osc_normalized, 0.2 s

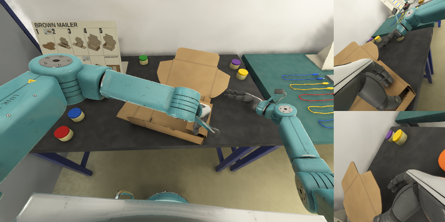R 602 -266 888, 26 97 0, 80 -21 -55, 73, tips 15 3 124, 21 90 125, 4 91 125. L 389 -100 924, -14 -8 -99, -87 49 8, 36, tips 15 -21 124, 21 -72 125, 4 -72 125. Base. Head 4 54. Camera 135 5 1368, 58 4 -81, 7 -100 0

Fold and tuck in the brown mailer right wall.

[0.049, 0.169, -0.003, 0.000, 0.000, 0.000, -0.51, 0.000, 0.000, 0.000, 0.000, 0.000, 0.000, 0.000, 0.000, 0.000, 0.000, 0.000, 0.000, 0.000, 0.000, 0.000, 0.18, 0.000, 0.000, 0.000, 0.000, 0.000, 0.000, 0.000, 0.000, 0.000, 0.000, 0.000, 0.000, 0.000, 0.000]
